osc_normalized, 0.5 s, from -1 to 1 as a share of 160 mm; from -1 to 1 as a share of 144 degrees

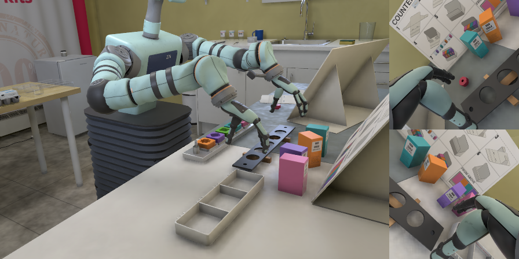R 672 -358 76, 0 0 -100, 100 -2 0, 81, tips 13 -10 103, 20 87 105, 5 90 105. L 678 -55 77, 0 0 -100, -100 1 0, 81, tips 12 10 103, 20 -89 104, 5 -89 105. Base. Camera 975 -1047 384, -52 79 -33, 84 53 -5

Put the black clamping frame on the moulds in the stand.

[-0.015, 0.030, -0.088, 0.001, 0.000, 0.004, -0.93, -0.001, 0.048, 0.009, -0.001, -0.030, 0.009, -0.001, -0.023, 0.000, -0.018, 0.025, -0.089, 0.000, 0.000, 0.000, -0.92, -0.001, -0.046, 0.006, -0.004, 0.040, 0.005, 0.001, 0.021, 0.000, 0.000, 0.000, 0.000]
